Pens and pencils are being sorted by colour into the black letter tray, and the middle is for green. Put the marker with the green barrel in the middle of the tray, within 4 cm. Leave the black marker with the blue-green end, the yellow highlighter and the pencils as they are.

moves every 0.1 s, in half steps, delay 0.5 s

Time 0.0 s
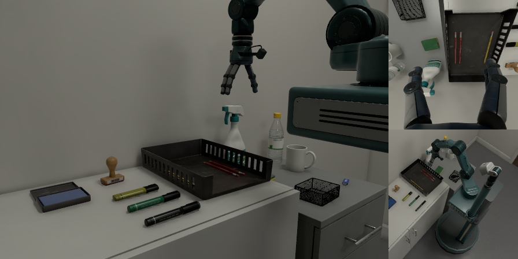C511 R535516486500600500421500439106t500437622i510562623m490562623e567431448

R501498499
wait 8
R500502497500502500500t500501500i500499500m500499500
R489512486500510500500t500509500i500491500m500491500
R476526470500522500500t500512500i500488500m500488500
R459540453499534501500t500511500i500489500m500489500
R447548443500542503500t500509499i500490499m500490499
R442550439500544503500t500507499i500490497m500490497
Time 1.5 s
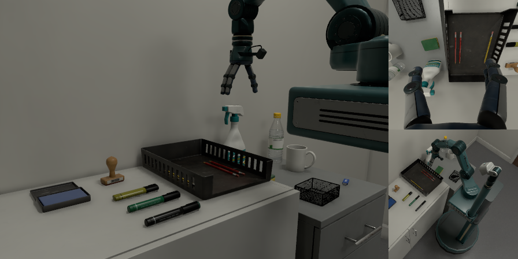C511 R535516486500600500421500439106t500437622i510562623m490562623e567431448

R444550437500546503500t500506499i500489494m500489494
R444550437500546503500t500506498i500487488m500487488
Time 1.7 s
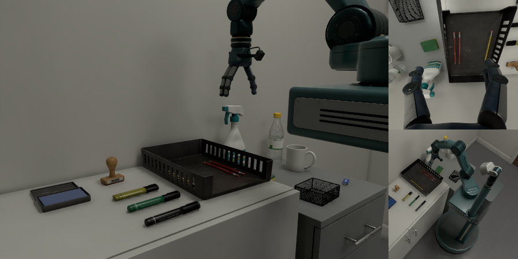C511 R534518485500600500418500443102t500441623i510557624m490557624e566431447

R442548436500546503500t500507496i500488488m500488488
R442548436499546501500t500507493i500496494m500496494
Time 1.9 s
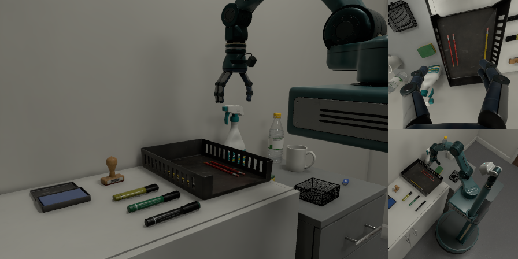C511 R528523479500600499410499456088t500448623i510550624m490550624e563432447

R442548436500546503500t500509490i500497496m500497496
R442548436500548503500t500511492i500499500m500499500
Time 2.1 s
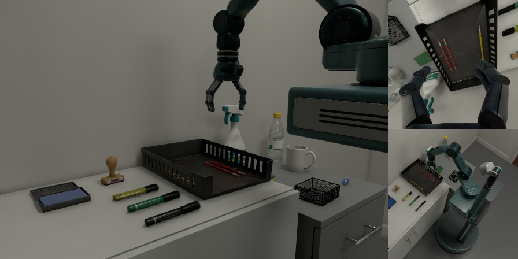C511 R522528473499600500404499471076t500453622i510543622m490543622e557433446

R444546437500548503500t500515498i500492498m500492498
R444546437500546503500t500499500i500499499m500499499
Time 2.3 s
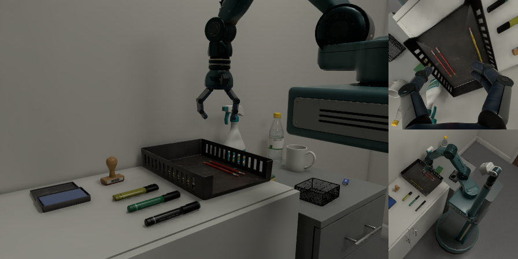C511 R516534466498600500401498488064t500456621i510535616m490535616e551434444

R444546437500546503500t500497498
R444548437500546503500t500496495
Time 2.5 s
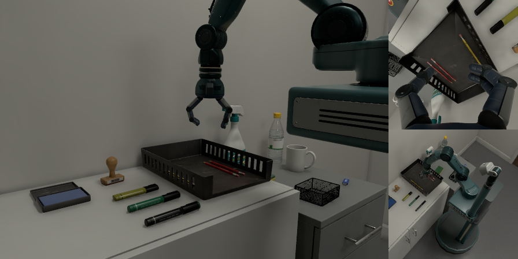C511 R509539459498600500400498505056t500461617i510531611m490531611e543437442

R442550439501546501500t500501497i500500499m500500499
R444554440503546503500t500508499i500492497m500492497
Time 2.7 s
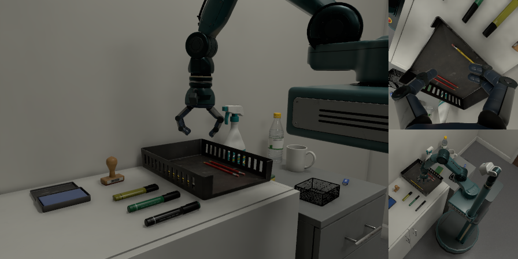C511 R504544454498600500402498519050t500466612i510530610m490530610e536440439

R449556443501546504500t500499502i500500499m500500499
R459556453500540503500t500499499i500502500m500502500
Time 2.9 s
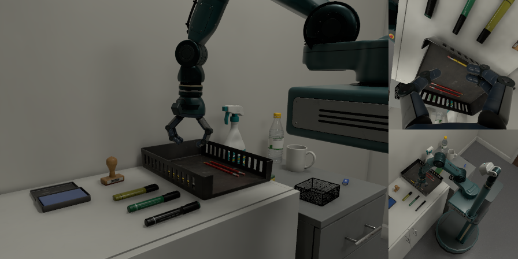C511 R496550445497600501408497539042t500471613i510527610m490527610e528443435

R470554464501530501500
R482546479501518501500i500502501m500502501
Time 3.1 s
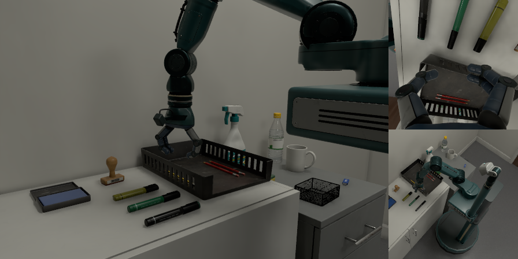C511 R489556439497600502416497555046t500469609i510529610m490529610e521448431

R493534490
R500518497
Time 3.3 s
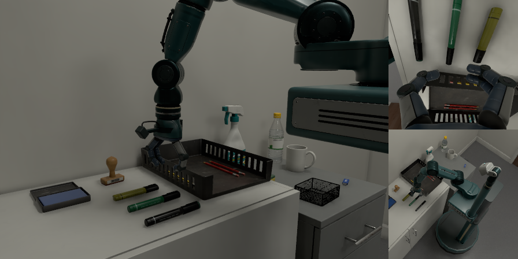C511 R483562432497600503427496568039t500472609i510526608m490526608e514453426

hold
hold
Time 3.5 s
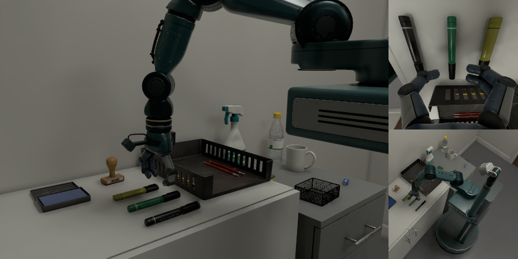C511 R479568427497600504437496578043t500470609i510528608m490528608e509459421

hold
hold
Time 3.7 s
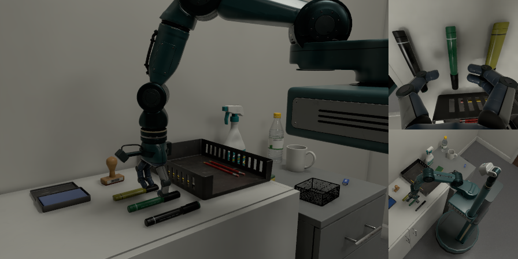C511 R477573426498600504441495581045t500470608i510529609m490529609e505464419

hold
R504496499
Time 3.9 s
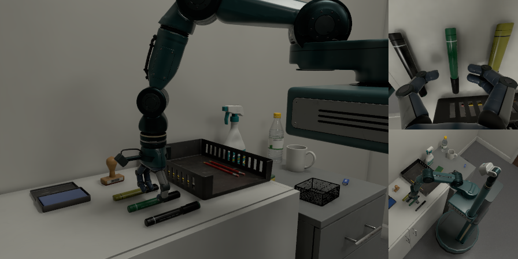C511 R477575425497600504441495581045t500470608i510529609m490529609e505466419

hold
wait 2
R504506504500498500500t500507500i500495500m500495500
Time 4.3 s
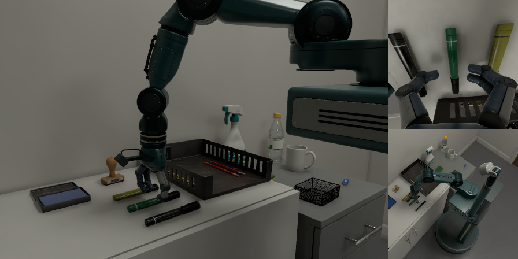C511 R477575425497600504441495581045t500470608i510529609m490529609e505466419

R504514507500496500500
R504518507499496501500i500495500m500495500
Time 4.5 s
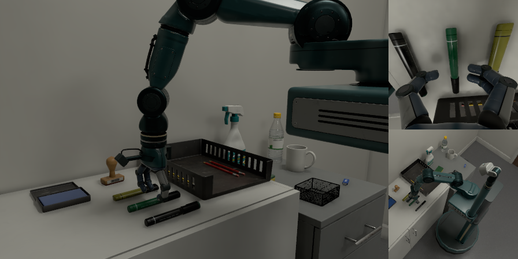C511 R477574425497600504441495581045t500470608i510529609m490529609e505466419

R503518503i500495500m500495500
R501516501i500495500m500495500
R503512500t500497500i500495500m500495500
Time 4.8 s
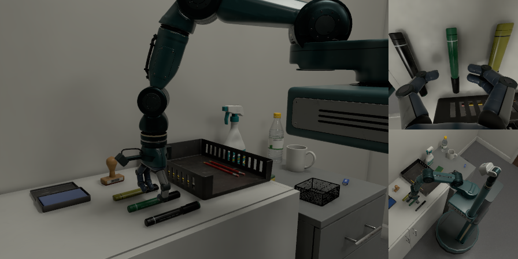C511 R477575425497600504441495581045t500470608i510529609m490529609e505466419

R503508500t500496500i500495500m500495500
R503504500i500495500m500495500
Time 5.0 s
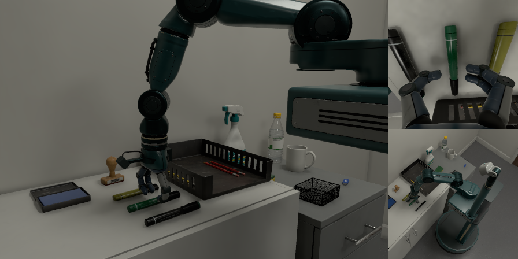C511 R477577426497600504440495580036t500475608i510525609m490525609e504468419

R503502500i500495500m500495500
R503502500i500495500m500495500
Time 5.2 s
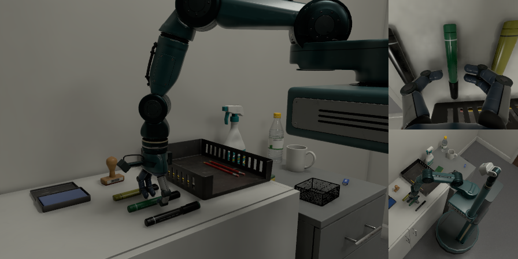C511 R477579427497600504439495579032t500476608i510523609m490523609e504469420

Ri500495500m500495500
Ri500495500m500495500
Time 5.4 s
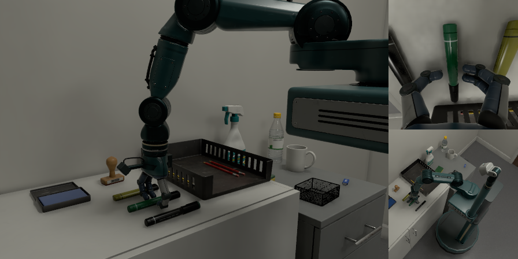C511 R477580427497600504439495579031t500475608i510520609m490520609e504471420

Ri500495500m500495500
Ri500495500m500495500
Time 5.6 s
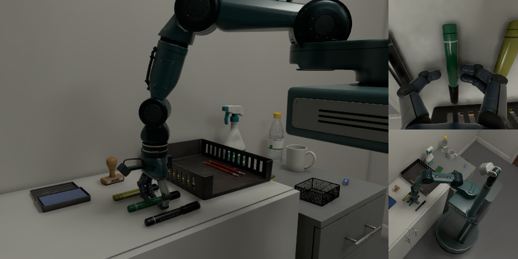C511 R477581427497600504439495579030t500473608i510517609m490517609e504472420

Ri500495500m500495500
R501494499i500495500m500495500
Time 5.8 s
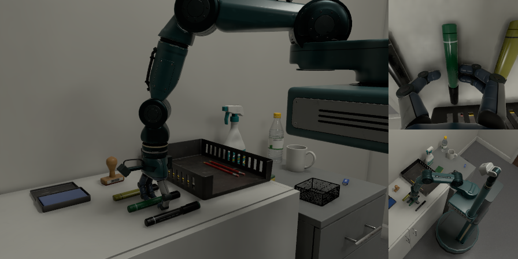C511 R477581427497600504439495579028t500473608i510515609m490515609e504472420

R501486499503498500500i500495500m500495500
R503472497t500508500i500499500m500499500
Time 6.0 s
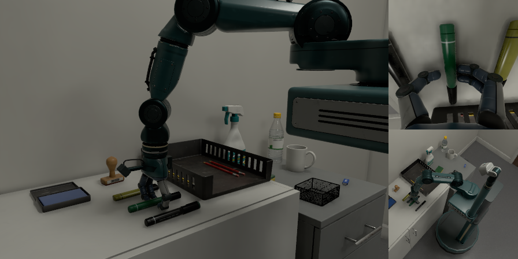C511 R477581427497600504439495579025t500473608i510512609m490512609e504472420

R501454499t500511499i500498499m500498499
R503442500500508500500t500512500i500498500m500498500
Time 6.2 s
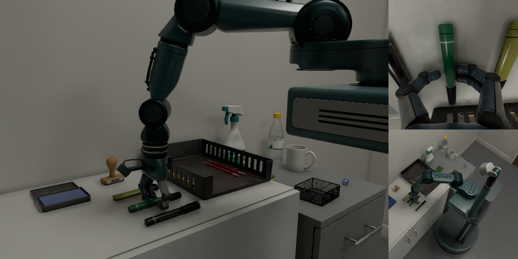C511 R477581427497600504439495579022t500473608i510509609m490509609e504472420

R503436500500522500500t500509500
R504442499500530500500t500507500
